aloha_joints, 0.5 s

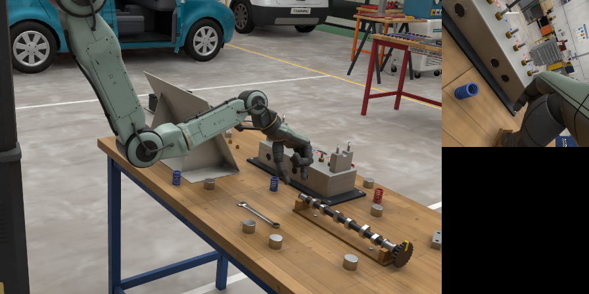R joints -5 16 94 -17 -70 -14, 697 -14 943, 8 -42 -91, 98 18 0, 29, tips 19 23 148, 20 89 150, 8 52 90, -13 48 80. Torso joints 740. Base. Camera -132 -1195 1549, 41 84 -35, 91 -42 7
[-0.088, 0.284, 1.644, -0.305, -1.226, -0.239, 0.25, 0.019, 0.023, 0.148, 0.020, 0.089, 0.150, 0.008, 0.052, 0.090, -0.013, 0.048, 0.080, 0.740, 0.000, 0.000, 0.000]

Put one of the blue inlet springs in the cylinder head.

[-0.128, 0.280, 1.646, -0.331, -1.235, -0.201, 0.25, 0.020, 0.022, 0.148, 0.020, 0.089, 0.150, 0.008, 0.052, 0.090, -0.013, 0.048, 0.080, 0.740, 0.000, 0.000, 0.000]
